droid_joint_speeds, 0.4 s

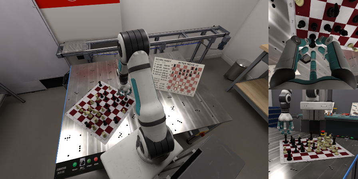R joints 17 40 111 0 29 7, 532 -141 92, 0 0 -100, 92 -39 0, 33, tips 0 -24 147, 24 -7 146, 14 20 147, -14 20 146, -23 -7 146. Torso joints 762. Base. Camera 4 141 902, 50 -36 -79, -58 -81 0

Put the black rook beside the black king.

[-0.31, -0.37, 0.21, 0.00, 0.16, 0.31, 0.81, 0.000, 0.000, 0.001, 0.001, -0.001, 0.001, 0.002, 0.001, 0.000, -0.001, 0.001, 0.001, -0.002, -0.001, 0.001, 0.000, 0.000, 0.000, 0.000]
